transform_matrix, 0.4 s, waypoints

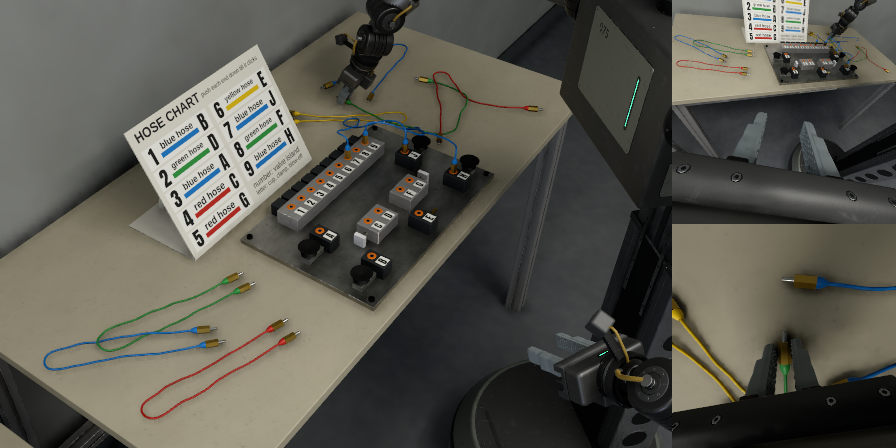R 456 -694 16, 29 -26 -92, -66 -75 0, 18. L 386 436 329, 30 -81 -50, -94 -34 0, 40. Base. Camera 825 1119 1232, -14 -73 -67, -98 18 1
right matrix: 0.689 -0.663 0.293 0.456 -0.610 -0.749 -0.260 -0.694 0.392 0.000 -0.920 0.016; gripper: 0.018
left matrix: 0.168 -0.940 0.296 0.386 -0.471 -0.340 -0.814 0.436 0.866 -0.002 -0.500 0.329; gripper: 0.040
base: 0.000 0.000 0.000

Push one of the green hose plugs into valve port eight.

right matrix: 0.476 -0.662 0.579 0.454 -0.423 -0.749 -0.509 -0.693 0.771 -0.002 -0.637 0.017
left matrix: 0.168 -0.940 0.296 0.385 -0.471 -0.340 -0.814 0.436 0.866 -0.003 -0.500 0.329
